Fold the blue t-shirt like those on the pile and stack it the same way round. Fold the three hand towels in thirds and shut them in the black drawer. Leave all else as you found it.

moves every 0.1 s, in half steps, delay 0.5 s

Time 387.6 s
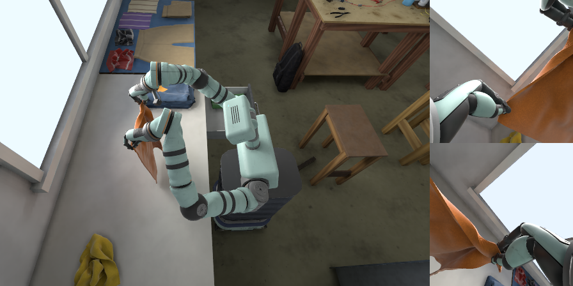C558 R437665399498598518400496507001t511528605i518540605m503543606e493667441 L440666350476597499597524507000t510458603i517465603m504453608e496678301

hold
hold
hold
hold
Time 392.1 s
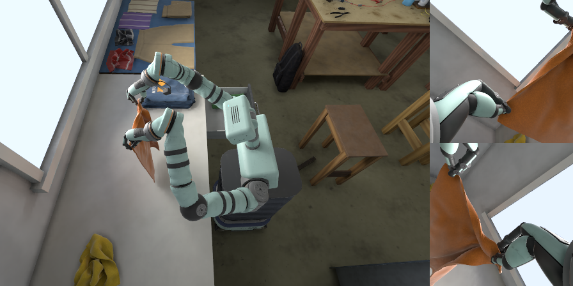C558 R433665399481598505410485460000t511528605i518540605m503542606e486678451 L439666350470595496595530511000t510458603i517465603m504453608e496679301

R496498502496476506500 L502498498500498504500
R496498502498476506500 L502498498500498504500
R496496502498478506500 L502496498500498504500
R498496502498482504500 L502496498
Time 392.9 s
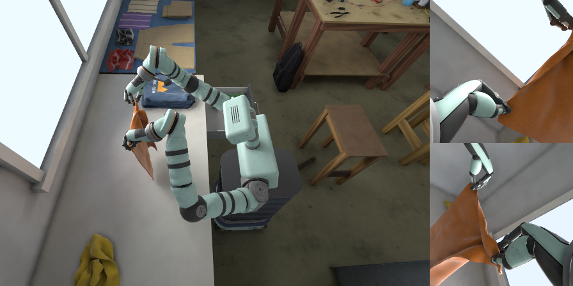C558 R429665399473596491434475429000t512528605i518541605m503542606e482686454 L438666350465593495592536514000t510458603i517465603m504453608e496680300

hold
hold
hold
hold
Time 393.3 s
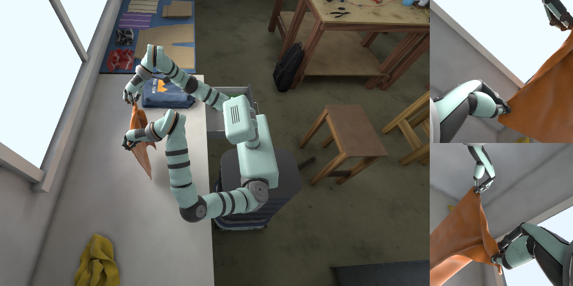C558 R429665399472595488440473425000t512529605i518541605m503542606e481688454 L438666349464593495592536514000t510458603i517465603m504453608e496680300

hold
R504496500
hold
hold
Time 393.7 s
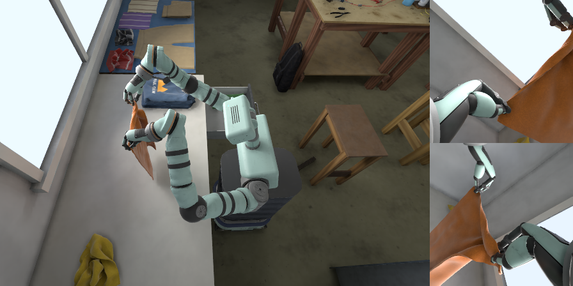C558 R429665399472595488440473425000t512529605i518541605m503542606e481688454 L438666349464593495592536514000t510458603i517465603m504453608e496680300

hold
hold
hold
hold
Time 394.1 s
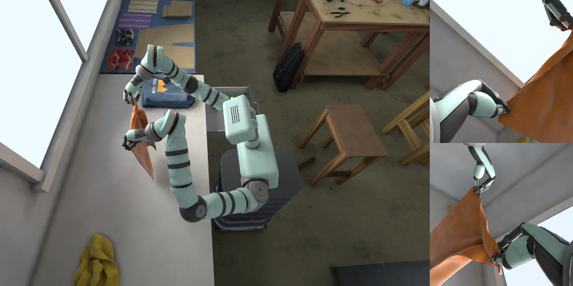C558 R429665399472595488440473425000t512529605i518541605m503542606e481688454 L438666349464593495592536514000t510458603i517465603m504453608e496680300

hold
hold
hold
hold
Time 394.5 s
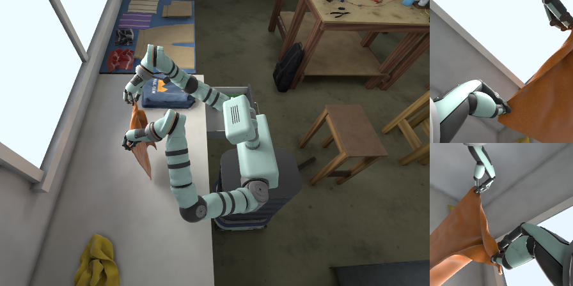C558 R429665399472595488440473425000t512529605i518541605m503542606e481688454 L438666349464593495592536514000t510458603i517465603m504453608e496680300

hold
hold
hold
hold
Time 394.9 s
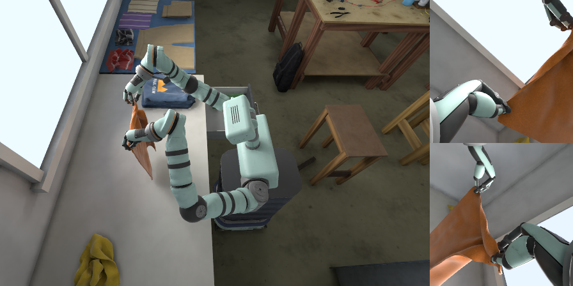C558 R429665399472595488440473425000t512529605i518541605m503542606e481688454 L438666349464593495592536514000t510458603i517465603m504453608e496680300

hold
hold
hold
hold
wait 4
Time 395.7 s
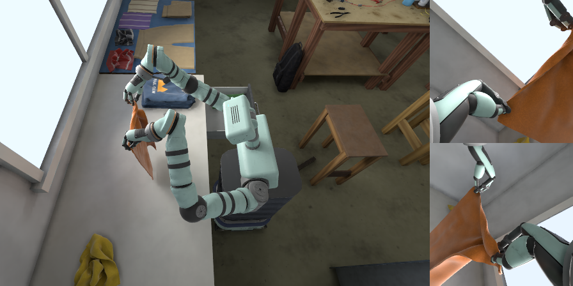C558 R429665399472595488440473425000t512529605i518541605m503542606e481688454 L438666349464593495592536514000t510458603i517465603m504453608e496680300

B496499500
B486498500
B471496501
B458494502
B449493502
B445493502
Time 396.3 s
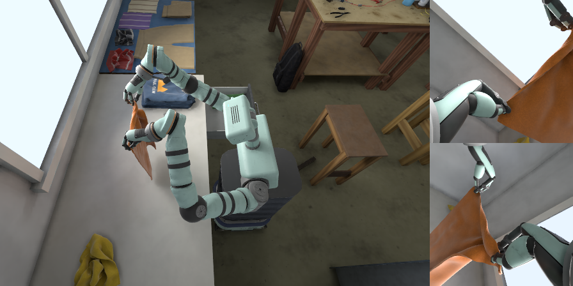C558 R429665399472595488440473425000t512529605i518541605m503542606e482688454 L438666349464593495592536514000t510458603i517465603m504453608e496680300

B447493502
B453493502
B463495502
B477497501
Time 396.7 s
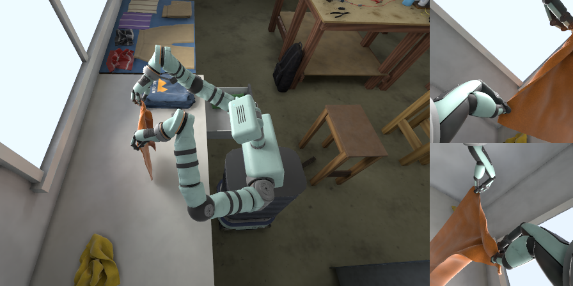C558 R442665401473595488440473425000t512529605i518541605m503542606e498688458 L452666352464593495592536514000t510458603i517465603m504453608e514679303

hold
hold
hold
hold
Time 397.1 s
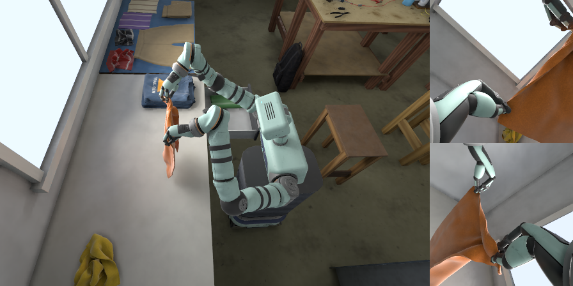C558 R464664405472595488441473424000t512529605i518541605m503542606e514688460 L474665355464593495592537515000t510458603i517465603m504453608e530680306

hold
hold
hold
hold
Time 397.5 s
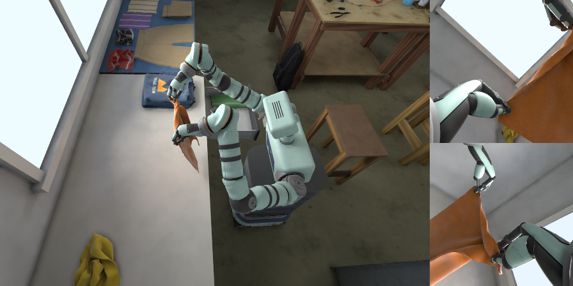C558 R468665406472595488441473424000t512529605i518541605m503542606e520688461 L478666356464593495592536515000t510458603i517465603m504453608e536680307

hold
hold
hold
hold
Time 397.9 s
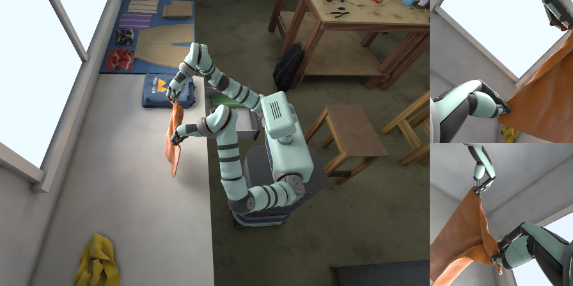C558 R469665406472595488441473424000t512529605i518541605m503542606e520688461 L479666356464593494592537515000t510458603i517465603m504453608e536680307

R510496495500498500500 L522494498
R515498489498498500500 L536494495500502500500
R519498485498498500500 L543492491500502498500
R519496485498496500500 L547494491500502498500
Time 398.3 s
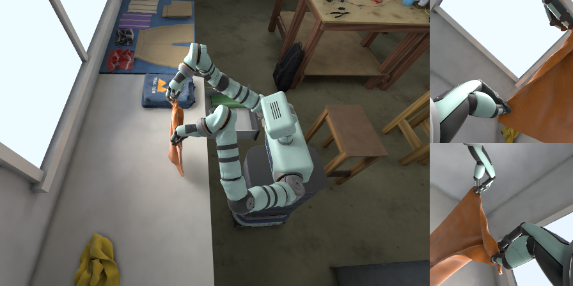C558 R468665405473595488441473424000t512529605i518541605m503542606e520688461 L478666356464593495592536515000t510458603i517465603m504453608e536680307

R521496484496496500500 L551494494500502498500
R523498484496496500500 L552492498500504496500
R523498486498496500500 L554492500
R523498488498496500500 L556492500500502498500
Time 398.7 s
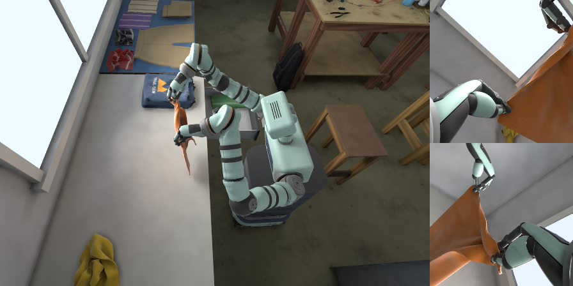C558 R469665404473595487441472424000t512529605i518541605m503542606e520688461 L482666356464593495592537514000t510458603i517465603m504453608e538679305

R525498488 L554494502500502498500
R525498488498498500500 L554496504500504498500e517490489
R525498488 L554496506
R525498488 L551498510500502498500
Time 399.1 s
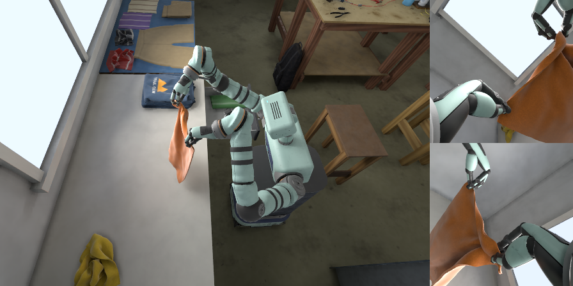C558 R473665401473595484443471423000t512529605i518541605m503542606e520689461 L492665354465594496593535513000t510458603i517465603m504453608e543675300

R527496490 L553498510500502498500
R527496492 L554496508
R527496492 L549496510500502498500
R525496492 L547496512
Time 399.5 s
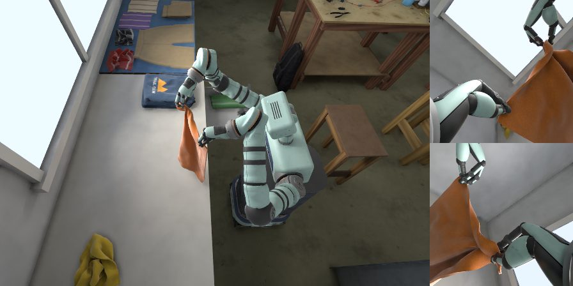C558 R478665398473595482445470422000t512529605i518541605m503542606e520689462 L503664355465594496593535511000t510458603i517465603m504453608e549671296

R523498494 L541496511500502500500
R522498496 L535496511500502500500
L522496508
Le492504501
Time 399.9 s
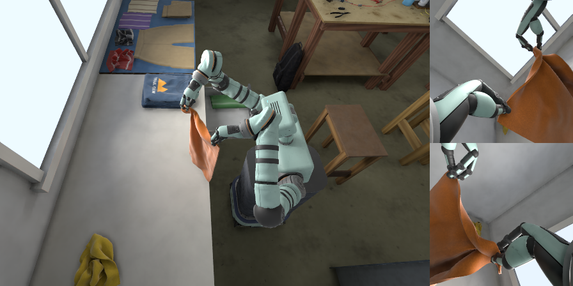C558 R483665395473595482445470422000t512529605i518541605m503542606e520689463 L515665356466594497594534509000t510458603i517465603m504453608e556666294

R502498500
hold
hold
hold
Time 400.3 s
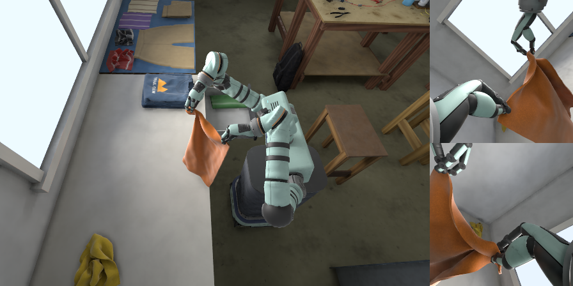C558 R488665394473595482445470422000t512529605i518541605m503542606e521688464 L523664359466594497594534508000t510458603i517465603m504453608e561663294

hold
hold
R502496500
hold
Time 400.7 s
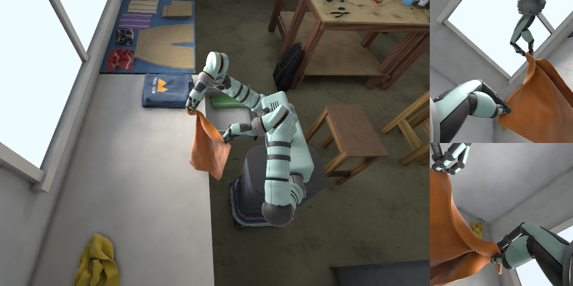C558 R488666394473595482445470422000t512529605i518541605m503542606e521688464 L524664359466594497594534508000t510458603i517465603m504453608e561663295

hold
hold
E500502
E500518
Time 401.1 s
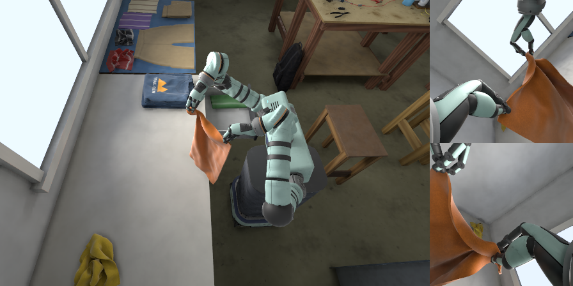C558 R488665394473595482445470422000t512529605i518541605m503542606e521688464 L524664359466594497594534508000t510458603i517465603m504453608e561662295

E500541
E500556
E500550
hold
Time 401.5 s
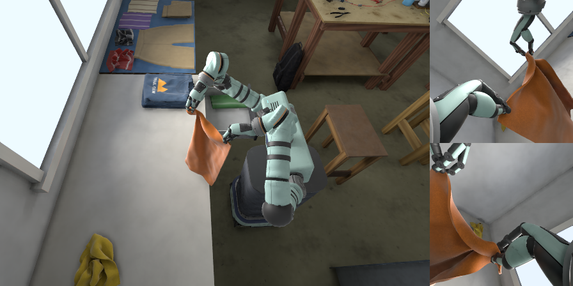C558 R488665394473595482445470422000t512529605i518541605m503542606e521688464 L524664359466594497594534508000t510458603i517465603m504453608e561662295

hold
hold
hold
hold
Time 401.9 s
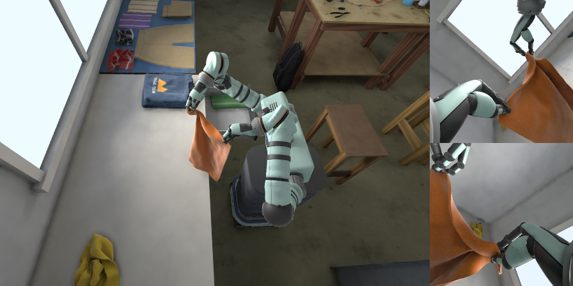C558 R488665394473595482445470422000t512529605i518541605m503542606e521688464 L524664359466594497594534508000t510458603i517465603m504453608e561663295

hold
hold
hold
hold
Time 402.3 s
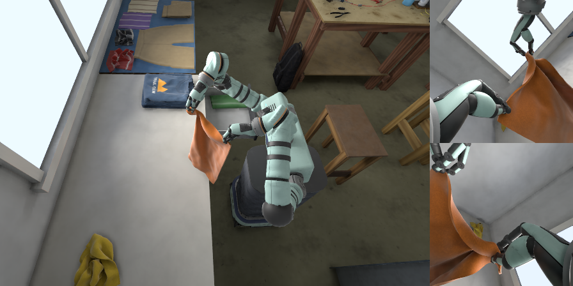C558 R488665394473595482445470422000t512529605i518541605m503542606e521688464 L524664359466594497594534508000t510458603i517465603m504453608e561662295

hold
hold
hold
hold
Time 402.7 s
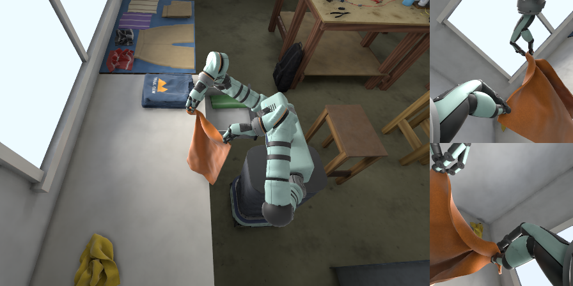C558 R488665394473595482445470422000t512529605i518541605m503542606e521688464 L524664359466594497594534508000t510458603i517465603m504453608e561662295

hold
hold
hold
hold
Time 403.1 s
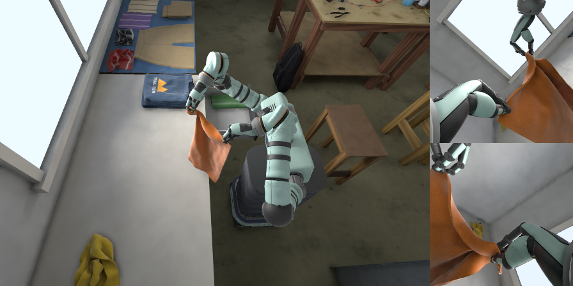C558 R488665394473595482445470422000t512529605i518541605m503542606e521688464 L524664359466594497594534508000t510458603i517465603m504453608e561662295

hold
hold
hold
hold
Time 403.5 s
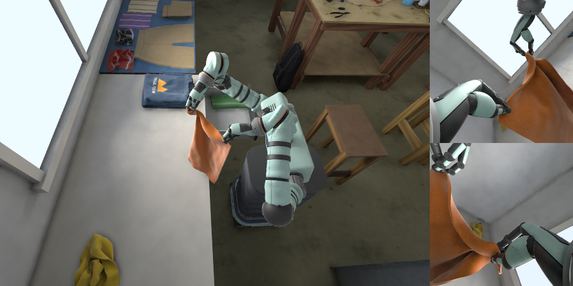C558 R488665394473595482445470422000t512529605i518541605m503542606e521688464 L524664359466594497594534508000t510458603i517465603m504453608e561662295

hold
hold
hold
hold
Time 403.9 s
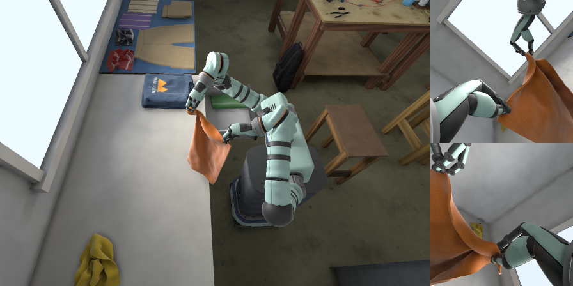C558 R488665394473595482445470422000t512529605i518541605m503542606e521688464 L524664359466594497594534508000t510458603i517465603m504453608e561662295

hold
hold
hold
hold
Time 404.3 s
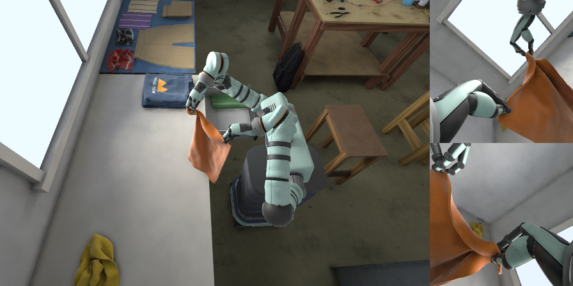C558 R488665394473595482445470422000t512529605i518541605m503542606e521688464 L524664359466594497594534508000t510458603i517465603m504453608e561662295

hold
hold
hold
hold
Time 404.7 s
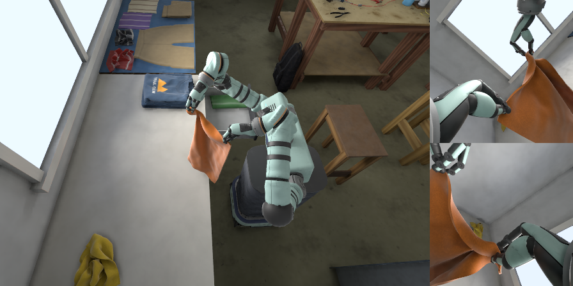C558 R488665394473595482445470422000t512529605i518541605m503542606e521688464 L524664359466594497594534508000t510458603i517465603m504453608e561662295

hold
hold
hold
hold
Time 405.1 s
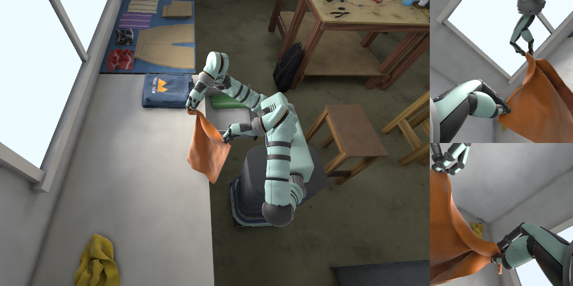C558 R488665394473595482445470422000t512529605i518541605m503542606e521688464 L524664359466594497594534508000t510458603i517465603m504453608e561662295

hold
hold
hold
hold
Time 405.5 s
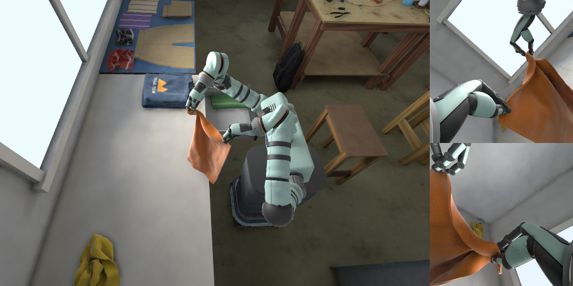C558 R488665394473595482445470422000t512529605i518541605m503542606e521688464 L524664359466594497594534508000t510458603i517465603m504453608e561662295

R496508502 L496510504
R488522505498500502500 L489524507500496500500
R481528509 L485530509500494500500
R481528511 L483530511500496500500
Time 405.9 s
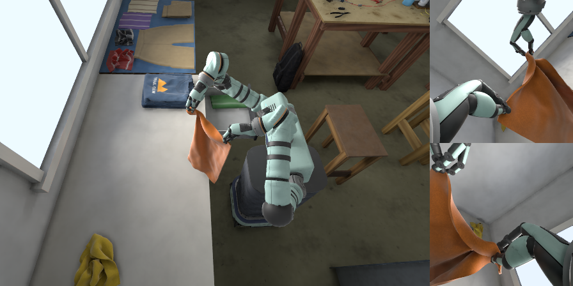C558 R488665394473595482445470422000t512529605i518541605m503542606e521688464 L524664359466594497594534508000t510458603i517465603m504453608e561662295

R481530511498498500500 L481530511500494500500
R481532511498498502500 L481532509500494500500
R479532511498500502500e488544503 L479532509500494500500
R475532510e490544503 L475532508500494500500
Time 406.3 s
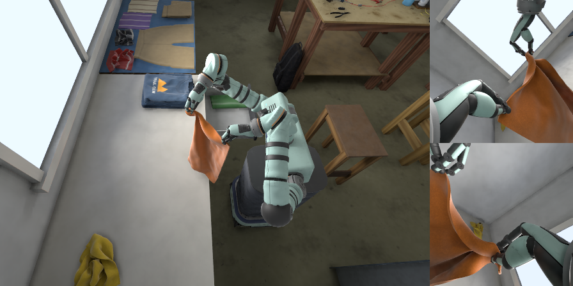C558 R487668394473594481445469422000t512529605i518541605m503542606e520690465 L522667360466594497594534509000t510458603i517465602m504453608e559663295

R473534508 L475532508502494502500
R471532510500500502500 L475534508500494502500e469522510
R471532510500502502500 L473534508500494502500
R469534508 L471534510500494502500
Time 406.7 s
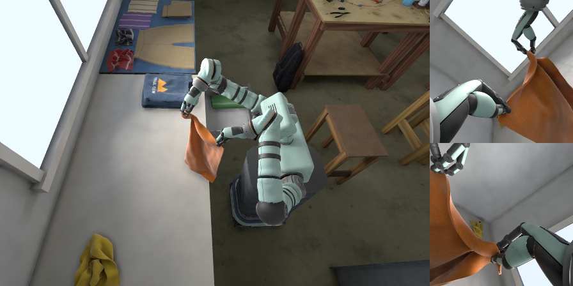C558 R482676396472594480446467422000t512529605i518541605m503542606e518698467 L518675362467594495593534513000t510458603i517465603m504453608e556665296

R469532510500504500500 L469532510500494502500
R469532510 L469532512500494502500
R467532512500504500500 L467534512500494502500
R465532511 L465534513500494502500
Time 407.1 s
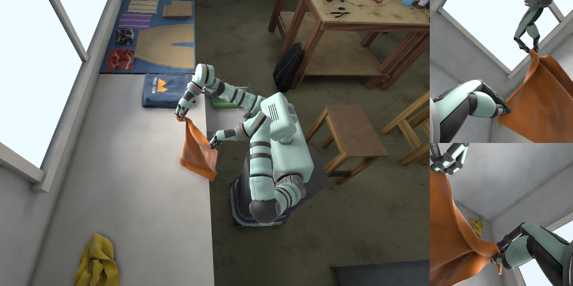C558 R475683398472594479446466423000t512529605i518541605m503542606e516706469 L512683363466594494592534518000t510458603i517465603m504453608e551668298

R465534511500504502500 L463532511500492502500
R467534510500504502500 L463532509500494502500e464534519
R467532508500504500500 L466532505500494502500
R467530508500504500500 L466532501500494502500
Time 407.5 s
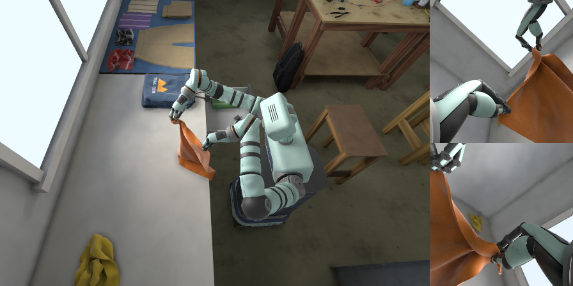C558 R467693401471594480444466424000t512529605i518541605m503542606e515714470 L503692366466594492591535522000t510458603i517465603m504453608e544672302

R471530508500506500500 L464534499500496502500
R471530510502508500500 L464534499
R471530510502510500500 L464534499500500500500
R475528508500512500500 L464532501
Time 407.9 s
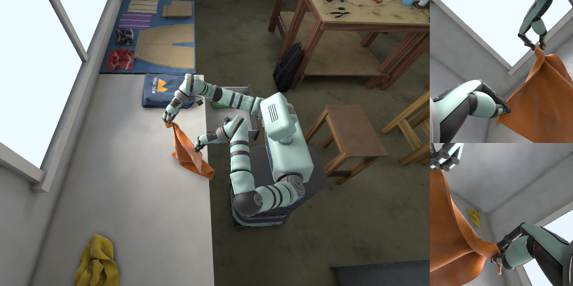C558 R458701403470593480442466426000t512529605i518541605m503542606e515719469 L494700369466593490589536527000t510458603i517465602m504453608e538677306

R477528506500510500500 L464530501502500500500
R475530506502510500500e498512494 L464528501e475550506
R475528506502510500500e497518486 L466528499500500500500e477548506
R477526506500510500500 L468528498500500500500t507469481
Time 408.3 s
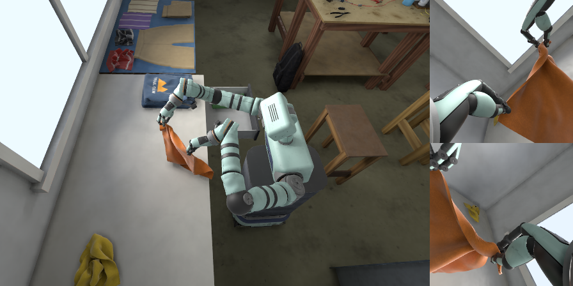C558 R451708405470594482438467429000t512529605i518541605m503542606e515723469 L486708369465593489588536529000t510458603i517465602m504453608e533685307

R480524505500510500500 L468524498
R480522505502510500500 L470522498502500500500
R483522507502510500500 L472522498
R485520507500508500500 L472522496500500500500
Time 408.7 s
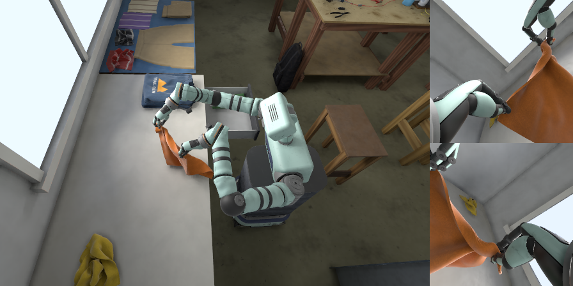C558 R446715407469594485433468433000t511529605i518540605m503542606e515726469 L478714369466594489589535530000t510458603i517465602m504453608e530691308

R486520505500508498500 L472520498
R490516503502508500500 L476516498500500498500
R496508502 L486508497
hold
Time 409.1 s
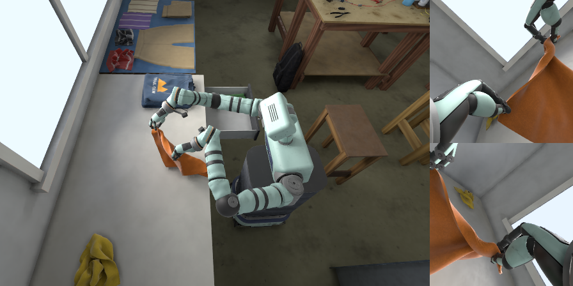C558 R440721408469594488428468438000t511529605i518540605m503542606e515729467 L470721369467594490589535530000t510457603i517465603m504453608e527699309

R504496498500500500500 L504496500
hold
hold
R502496500
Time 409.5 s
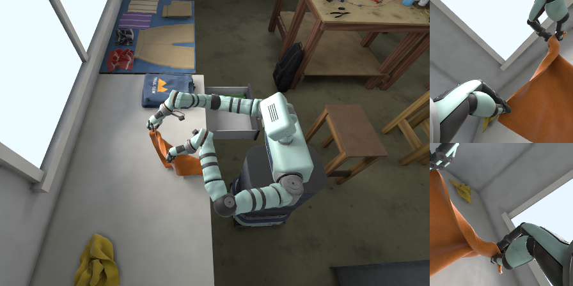C558 R436726410469595491424469443000t511528605i518540605m503542606e515731466 L464726368468594489589533530000t510457603i517465603m504453608e525703310

hold
hold
L504496498
hold
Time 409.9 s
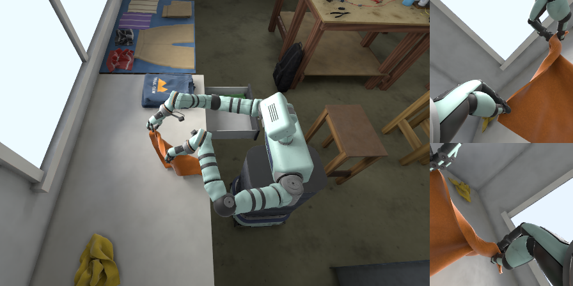C558 R436726410469595491424469443000t511528605i518540605m503542606e515731466 L463726368468594489589533530000t510457603i517465603m504453608e525704311

L504496498
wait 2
R498506502498504498500 L492506495500502500500
R494518504498508496500 L480518493500504500500
R492526503500510496500 L474524494500506500500
R492528503500512498500 L474526494502506500500
R492528503500512498500 L474526494502506500500
R492528503500512496500 L473528492500506500500
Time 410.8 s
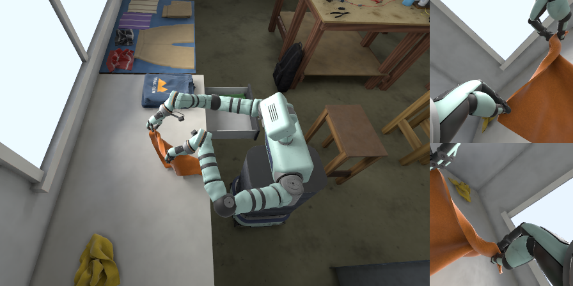C558 R436726410469595491424469443000t511528605i518540605m503542606e515731466 L463726368468594490589534530000t510457603i517465603m504453608e525704310

R490530503498512496500 L471530492500506500500
R490534503498514496500 L471532492500506498500
R490536501500514496500 L469534492502506498500
R490536501500514496500 L469534492502506500500
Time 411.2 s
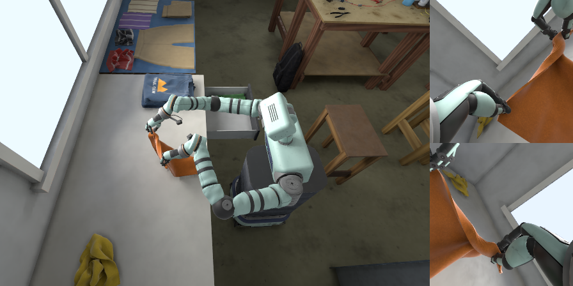C558 R433733411471595493418471450000t511528605i518540605m503542606e515733466 L457732367468594492591533526000t510457603i517465603m504453608e524709310

R492538501500514496500 L473534492500506500500
R492538501498514496500 L475536492500508500500
R490538503498514496500 L472538494502508500500
R490538501498516496500 L468542494502506500500
